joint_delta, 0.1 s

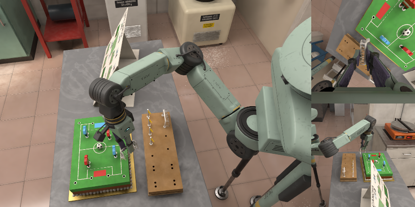R joints 43 115 -71 97 -49 103 8, 631 123 177, -18 11 -98, 82 -54 -21, 15. Torso joints 616. Base. Camera 461 481 907, 12 -60 -79, -98 -20 0

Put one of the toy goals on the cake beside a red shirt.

R419500461413460465673494 B500500500
